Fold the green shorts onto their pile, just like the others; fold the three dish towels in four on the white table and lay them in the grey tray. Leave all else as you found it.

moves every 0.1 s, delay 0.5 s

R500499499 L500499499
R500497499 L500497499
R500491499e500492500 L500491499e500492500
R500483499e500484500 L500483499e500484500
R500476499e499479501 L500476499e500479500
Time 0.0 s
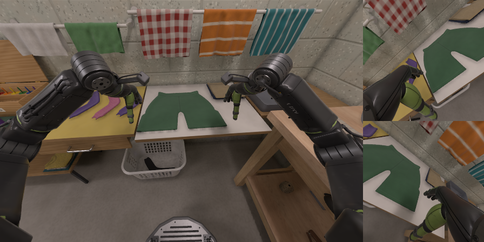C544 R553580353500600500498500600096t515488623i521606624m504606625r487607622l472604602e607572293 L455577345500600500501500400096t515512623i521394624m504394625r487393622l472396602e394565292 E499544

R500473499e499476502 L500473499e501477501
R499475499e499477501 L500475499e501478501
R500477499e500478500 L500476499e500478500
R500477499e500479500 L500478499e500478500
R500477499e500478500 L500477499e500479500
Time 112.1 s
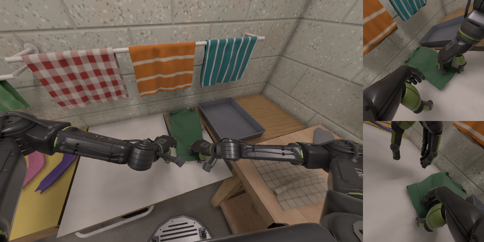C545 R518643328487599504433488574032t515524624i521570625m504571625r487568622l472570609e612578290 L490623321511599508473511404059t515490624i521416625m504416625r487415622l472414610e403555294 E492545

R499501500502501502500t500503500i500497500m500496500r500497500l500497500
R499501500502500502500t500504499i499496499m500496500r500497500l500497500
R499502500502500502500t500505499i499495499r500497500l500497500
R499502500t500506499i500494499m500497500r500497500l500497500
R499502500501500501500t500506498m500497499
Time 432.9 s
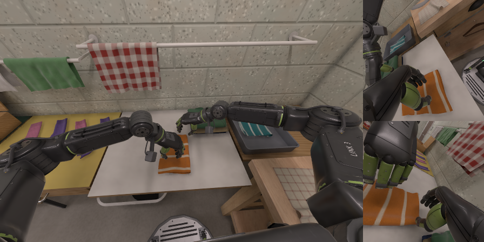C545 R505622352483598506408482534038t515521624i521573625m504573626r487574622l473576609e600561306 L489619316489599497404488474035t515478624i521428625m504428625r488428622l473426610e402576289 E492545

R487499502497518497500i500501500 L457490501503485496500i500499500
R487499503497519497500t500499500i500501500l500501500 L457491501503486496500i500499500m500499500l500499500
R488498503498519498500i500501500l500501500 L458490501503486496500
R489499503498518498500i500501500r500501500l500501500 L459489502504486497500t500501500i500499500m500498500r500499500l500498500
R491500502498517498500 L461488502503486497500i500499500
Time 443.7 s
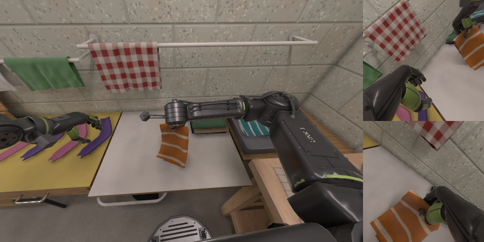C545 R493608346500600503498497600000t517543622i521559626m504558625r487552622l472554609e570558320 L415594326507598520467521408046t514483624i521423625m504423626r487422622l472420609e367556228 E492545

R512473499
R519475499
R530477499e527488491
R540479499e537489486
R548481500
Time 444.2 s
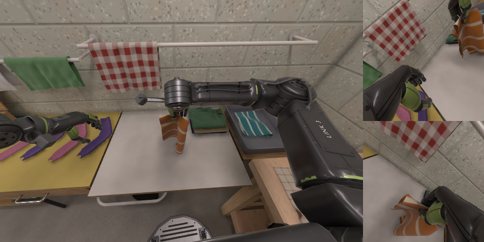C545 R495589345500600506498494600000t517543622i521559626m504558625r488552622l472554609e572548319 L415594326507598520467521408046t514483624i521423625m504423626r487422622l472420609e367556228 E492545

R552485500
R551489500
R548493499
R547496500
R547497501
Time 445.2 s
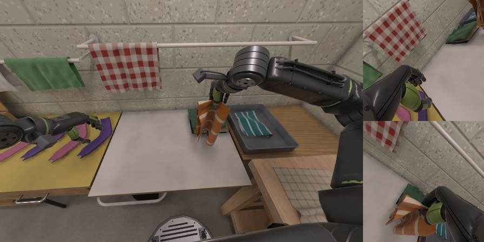C545 R535573345500600506498494600000t517543622i521559626m504558625r488552622l472554609e606544301 L415594326507598520467521408046t514483624i521423625m504423626r487422622l472420609e366556228 E492545

R546499502
R546498502
R545498502
R543499502
R541500502500499500500
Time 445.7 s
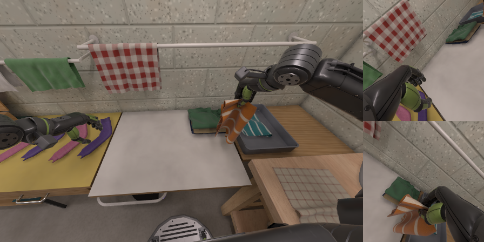C545 R560573346500600506497494600000t517543622i521559626m504558625r488552622l472554609e623548282 L415594326507598520467521408046t514483624i521423625m504423626r487422622l472420609e366557228 E492545

R539500503
R538501503
R536503503
R534503503501500500500
R533503503
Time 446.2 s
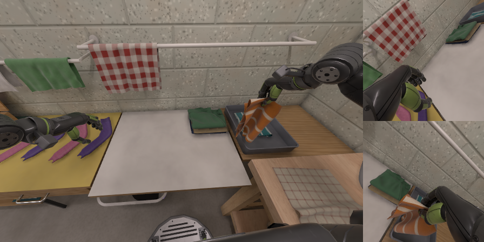C545 R584573348500600505497495600000t517543622i521559626m504558625r488552622l472554609e630551266 L415594326507598520467521408046t514483624i521423625m504423626r487422622l472420609e366557228 E492545

R531503503500499500500
R528503503
R524503503
R514502501
R505500500
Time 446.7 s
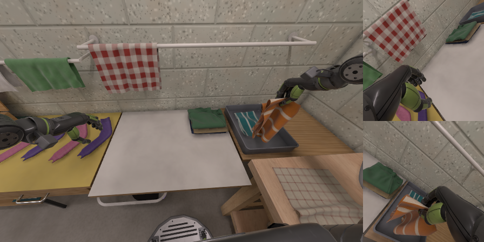C545 R603575350500600506496494600000t517543622i521559626m504558625r488552622l472554609e632552257 L415594326507598520467521408046t514483624i521423625m504423626r487422622l472420609e366557228 E492545

hold
hold
hold
hold
R498499499
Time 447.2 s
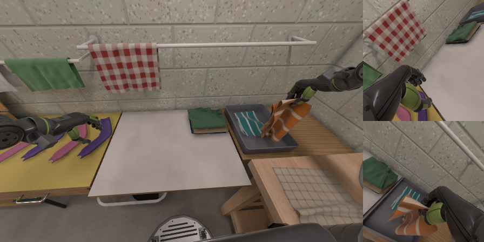C545 R615577352499600505495495600000t517543622i521559626m504558625r488552622l472554609e632552255 L415594326507598520467521408046t514483624i521423625m504423626r487422622l472420609e366557228 E492545

hold
R498498499
hold
hold
hold
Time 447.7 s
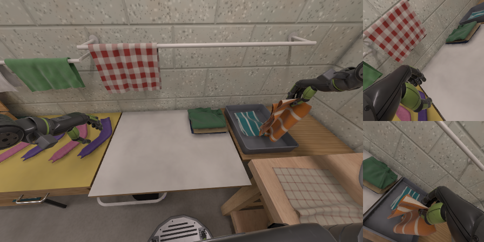C545 R615577352500600505495495600000t517543622i521559626m504558625r488552622l472554609e632552255 L415594326507598520467521408046t514483624i521423625m504423626r487422622l472420609e366557228 E492545

hold
hold
hold
hold
hold
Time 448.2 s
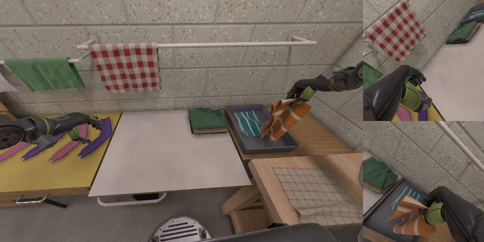C545 R615577352500600505495495600000t517543622i521559626m504558625r488552622l472554609e632552255 L415594326507598520467521408046t514483624i521423625m504423626r487422622l472420609e366557228 E492545

hold
hold
hold
hold
hold
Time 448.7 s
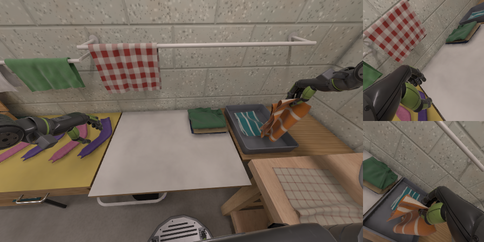C545 R615577352500600505495495600000t517543622i521559626m504558625r488552622l472554609e632552255 L415594326507598520467521408046t514483624i521423625m504423626r487422622l472420609e366557228 E492545

hold
hold
hold
hold
hold
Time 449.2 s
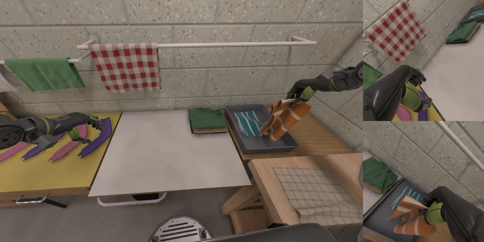C545 R615577352500600505495495600000t517543622i521559626m504558625r488552622l472554609e632552255 L415594326507598520467521408046t514483624i521423625m504423626r487422622l472420609e366557228 E492545

hold
R501502501497500500500
R502505504493500500500
R502507507490499499500
R502507508489500499500
R502508508488500499500
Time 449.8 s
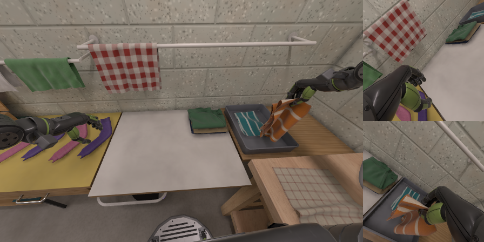C545 R615577352500600505495495600000t517543622i521559626m504558625r488552622l472554609e632552255 L415594326507598520467521408046t514483624i521423625m504423626r487422622l472420609e366557228 E492545

R503509508487500499500
R503509508487500499500e489496528
R503509508487500498500e487494529
R503508508488500498500
R503508507488500499500
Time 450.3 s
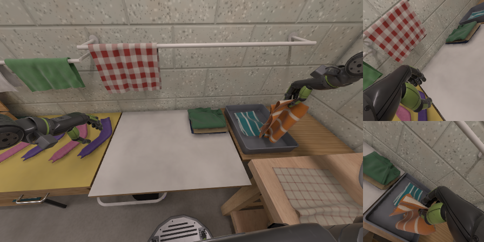C545 R616580354500600492494508600000t517543622i521559626m504558625r488552622l472554609e631552263 L415594326507598520467521408046t514483624i521423625m504423626r487422622l472420609e366557228 E492545

R502506506490500499500i499486495
R502506505492500499500
R501503502495500499500
hold
Rm501493497
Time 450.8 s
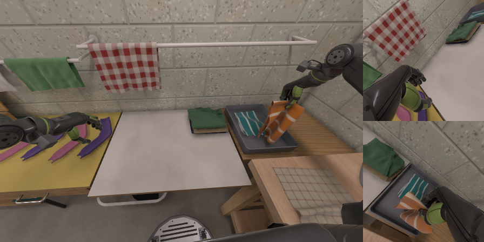C545 R618585358502595468495532595000t517543622i521558626m504558625r488552622l472554609e625550278 L415594326507598520467521408046t514483624i521423625m504423626r487422622l472420609e366557228 E492545

hold
hold
hold
hold
hold
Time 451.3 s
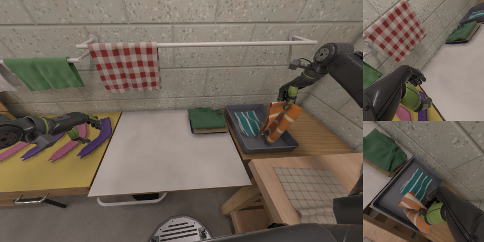C545 R619588360502590456495544590000t517543622i521558626m504558625r488552622l472554609e620549286 L415594326507598520467521408046t514483624i521423625m504423626r487422622l472420609e366556227 E492545

hold
hold
hold
hold
hold
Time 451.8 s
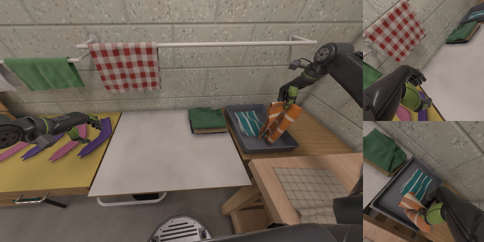C545 R619588360502590456495544590000t517543622i521558626m504557625r488552622l472554609e620549286 L415594326507598520467521408046t514483624i521423625m504423626r487422622l472420609e366557228 E492545

hold
hold
hold
hold
hold
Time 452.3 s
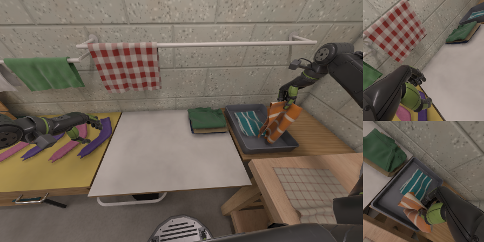C545 R619588360502590456495544590000t517543622i521558626m504557625r488552622l472554609e620549286 L415594326507598520467521408046t514483624i521423625m504423626r487422622l472420609e366557228 E492545

hold
hold
R500501499503500501500
R501504498506500501500
R501506498508500500500
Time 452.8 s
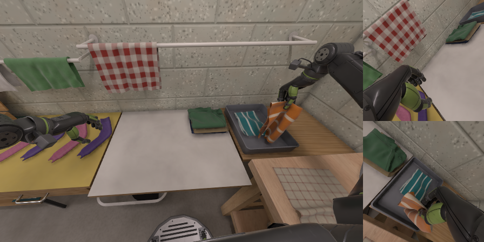C545 R619588360502590456495544590000t517543622i521558626m504557625r488552622l472554609e620549286 L415594326507598520467521408046t514483624i521423625m504423626r487422622l472420609e366557228 E492545

R501507498509500500500
R500508498509500501500
R500510498509500501500
R500512500510500501500
R500514502510500501500
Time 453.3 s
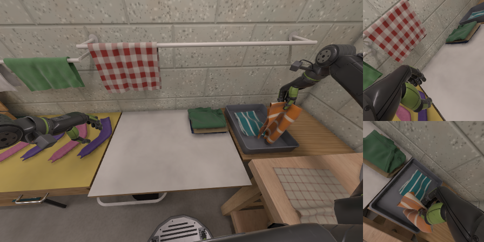C545 R619589360502592460495540592000t517543622i521558626m504557625r488552622l472554609e622550284 L415594326507598520467521408046t514483624i521423625m504423626r487422622l472420609e366557228 E492545

R500516507511500501500
R500519514511500501500
R499522521511500501500
R499523525510500500500
R499523525509500500500
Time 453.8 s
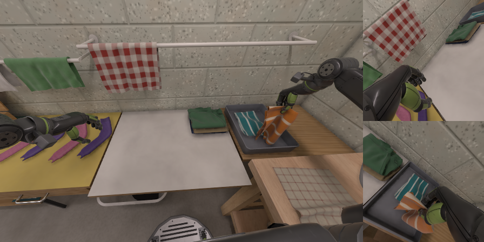C545 R620595360501597476495524597000t517543622i521558626m504557625r488552622l472554609e627553275 L415594326507598520467521408046t514483624i521423625m504423626r487422622l472420609e366557228 E492545

R499523523508500500500
R499522522507500500500
R498520521506500500500
R497520520506500500500
R497519520505500500500e489508516
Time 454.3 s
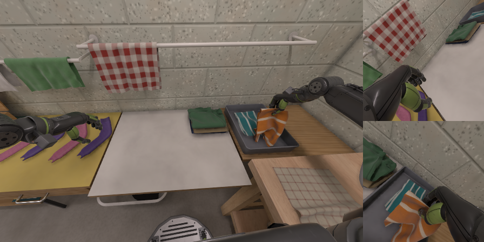C545 R619606370500600495494505600000t517543622i521558626m504558625r488552622l472554609e627556274 L415594326507598520467521408046t514483624i521423625m504423626r487422622l472420609e366557228 E492545

R497518519505501500500e489507517
R497517518505501500500
R498516517504500500500i499485494
R498513517504500500500
R497512515504500500500
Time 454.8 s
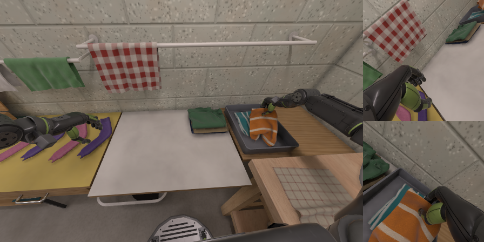C545 R619618383500600507494493600000t517543622i521558626m504558625r488552622l472554609e623561281 L415594326507598520467521408046t514483624i521423625m504423626r487422622l472420609e366557228 E492545

R497510513503500500500
R499505507502500500500
hold
hold
hold
